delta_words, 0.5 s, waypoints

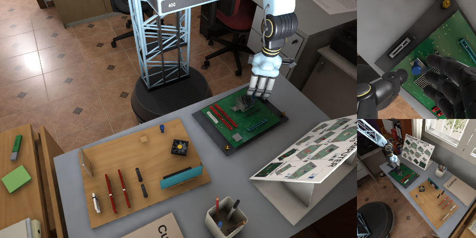R 315 710 702, 0 100 0, -23 0 -97, 28, tips 0 -27 176, 30 24 178, 0 25 178, -30 24 178. Camera 1552, -1 79 61, 100 1 0

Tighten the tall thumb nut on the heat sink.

R right 0 open 105t500441503i500592485m500558503r500592485
